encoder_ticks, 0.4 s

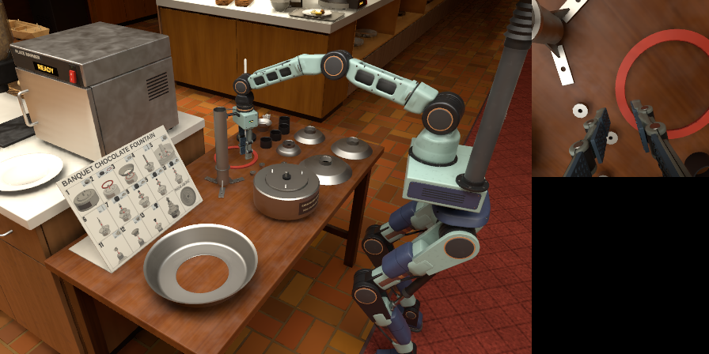R joints 11 70 12 45 -13 65 -52, 706 -77 72, 0 0 -100, 77 -64 0, 33. Torso joints 305. Base. Camera 151 1313 923, 27 -80 -54, -95 -33 1
2176,2850,2189,2564,1901,2791,1461,33,305,0,0,2048

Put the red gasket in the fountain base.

2175,2859,2188,2554,1901,2788,1460,33,305,0,0,2048
